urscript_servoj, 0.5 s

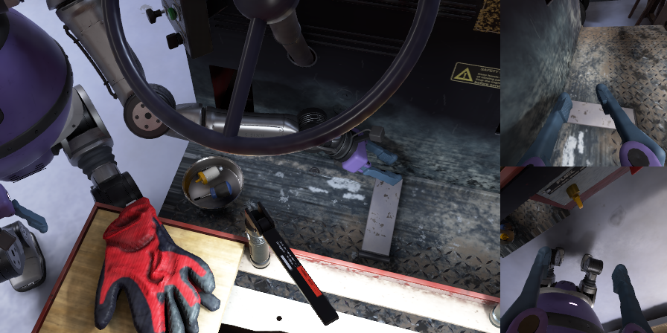R joints 77 16 -82 104 -101 98 -93, 404 -15 359, 0 0 -100, 0 -100 0, 100. L joints 42 5 73 60 151 27 -4, 532 715 173, 46 67 -58, 87 -48 13, 42. Torso joints 81. Camera 1001 179 1217, -50 22 -84, 48 87 -5
servoj([1.3490, 0.2751, -1.4243, 1.8144, -1.7587, 1.7030, -1.6310]) # right
rq_move(0) # right
servoj([0.7374, 0.0801, 1.2807, 1.0465, 2.6365, 0.4771, -0.0639]) # left
rq_move(149) # left
set_torso([0.081])

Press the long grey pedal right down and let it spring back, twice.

servoj([1.3525, 0.2757, -1.4207, 1.8146, -1.7549, 1.7065, -1.6314]) # right
servoj([0.7481, 0.0754, 1.2995, 1.0546, 2.6446, 0.4765, -0.0940]) # left
set_torso([0.049])
